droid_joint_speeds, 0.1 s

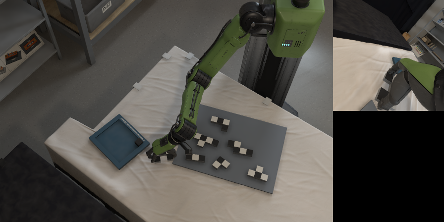R joints 22 34 82 -95 66, 512 -486 65, -4 5 -100, 22 -97 -6, 79, tips 15 1 125, 23 96 127, 6 94 125, -10 42 56. Torso joints 661. Base. Camera 1295 -379 1753, -51 -6 -86, -9 100 -1

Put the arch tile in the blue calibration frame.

[0.13, 0.13, -0.39, -0.01, 0.37, 0.33, 0.000, 0.000, 0.000, 0.000, 0.000, 0.000, 0.000, 0.000, 0.000, 0.000, 0.000, 0.000, 0.000, 0.000, 0.000, 0.00]
